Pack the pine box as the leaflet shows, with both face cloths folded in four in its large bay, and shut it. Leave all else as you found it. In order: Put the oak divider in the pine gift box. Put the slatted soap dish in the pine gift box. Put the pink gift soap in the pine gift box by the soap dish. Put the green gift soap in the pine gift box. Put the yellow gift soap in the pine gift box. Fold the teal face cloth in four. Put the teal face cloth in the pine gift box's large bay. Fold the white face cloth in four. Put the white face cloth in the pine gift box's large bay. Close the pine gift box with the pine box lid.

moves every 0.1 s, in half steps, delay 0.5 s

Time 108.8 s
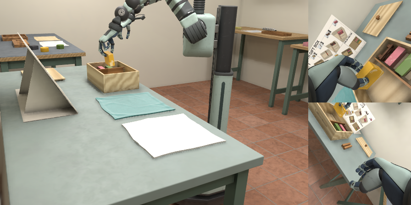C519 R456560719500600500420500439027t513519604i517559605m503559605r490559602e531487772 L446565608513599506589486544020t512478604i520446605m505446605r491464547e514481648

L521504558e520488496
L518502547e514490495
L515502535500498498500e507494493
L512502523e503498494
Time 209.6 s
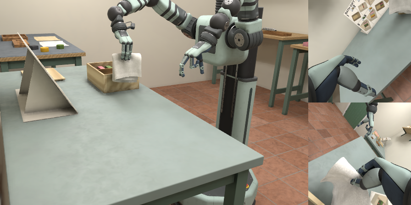C519 R473562567500600500547499412005t512525605i518542606m503543606r489539602e498500649 L537564514501600500589499546076t512505604i520416605m505417605r492466556e591467564

R483508534500498500500
R483508534500496500500
R485510533
R487512531500496500500
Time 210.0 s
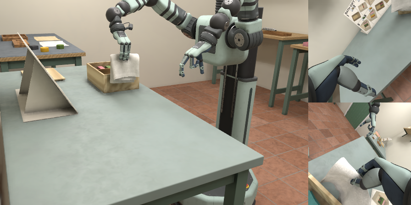C519 R470564572500600500548500412005t513525605i518542606m503543606r489539602e497499652 L537564514501600500589499546076t512505604i520416605m505417605r492466556e591467564

R487514531
R487516531500498500500
R487516531500498500500
R486516529
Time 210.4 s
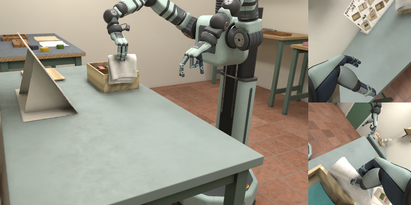C519 R467565579500600500550500413005t513525605i518542606m503543606r489539602e495500656 L537564514501600500589499546076t512505604i520416605m505417605r492466556e591467564

R486520529500498500500
R488522527
R490524525498500500500
R490526523
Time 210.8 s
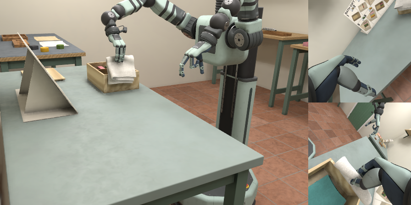C519 R464569585500600500552500414005t513525605i518542606m503543606r489539602e494501659 L537564514501600500589499546076t512505604i520416605m505417605r492466556e591467564

R492528523498500500500
R492528523498500498500
R492528521498500498500
R492528521496500498500
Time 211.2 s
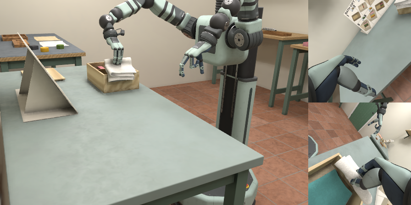C519 R461573591500600499553499415005t513525605i518542606m503542606r489539602e492503662 L537564514501600500589499546076t512505604i520416605m505417605r492466556e591467564

R492530519496500498500
R492530519496500498500
R492528519496500498500
R494528519496500498500
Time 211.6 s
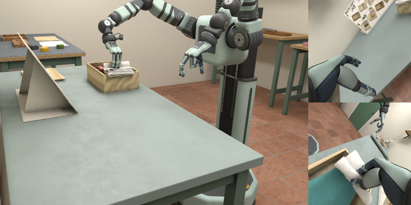C519 R458579595501600498553498415005t513525605i518542606m503543606r489539602e491505665 L537564514501600500589499546076t512505604i520416605m505417605r492466556e591467564

R494524519496500498500
R493518517
R491510517498500498500
R493506517
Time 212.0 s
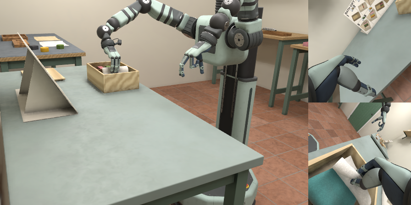C519 R457584599502600496553495415005t513525605i518542606m503543606r489539602e489510667 L537564514501600500589499546076t512505604i520416605m505417605r492466556e591467564

R495502514
R495498512
R497498510
R499498506
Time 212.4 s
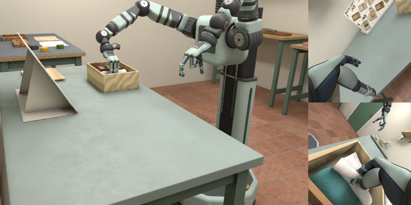C519 R454590603503600493552492415005t513525605i518542606m503543606r489539602e487513669 L537564514501600500589499546076t512505604i520416605m505417605r492466556e591467564

hold
hold
R502500502
hold
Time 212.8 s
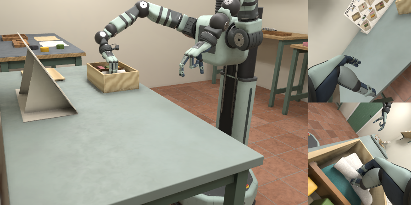C519 R453591606504600492553491415005t513525605i518543606m503543607r489539602e486515670 L537564514501600500589499546076t512505604i520416605m505417605r492466556e591467564

hold
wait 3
R502498500
hold
hold
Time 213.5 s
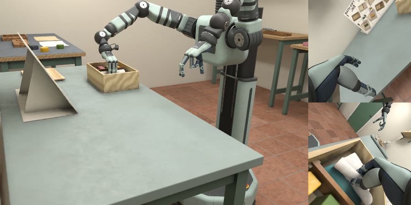C519 R452591606504600492552491415005t513525605i518543606m503543607r489539602e486515671 L537564514501600500589499546076t512505604i520416605m505417605r492466556e591467564

hold
R502498502498500498500
R502498502496500498500
R502496502494500497500
R502496502492500495500
R500494504489500493500
R499494506487500491500
R498494504485500491500t502527490
R499496506485500491500
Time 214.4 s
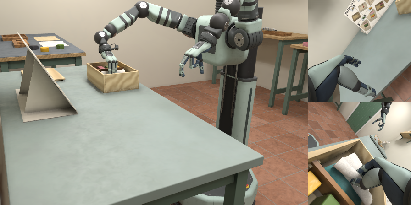C519 R452591606505599490552489415005t513525605i518543606m503543607r489539602e486515671 L537564514501600500589499546076t512505604i520416605m505417605r492466556e591467564

R500494504487500493500
R500494504490500495500
R502496502494500497500
R502496502496500498500
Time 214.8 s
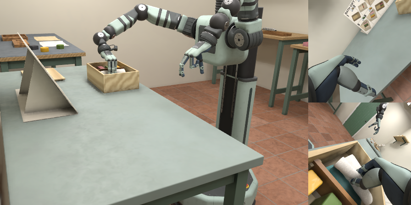C519 R452590606510598484552481417005t513525605i518543606m503543607r489539602e485519674 L537564514501600500589499546076t512505604i520416605m505417605r492466556e591467564

R502496502498500498500
R502498502
hold
hold
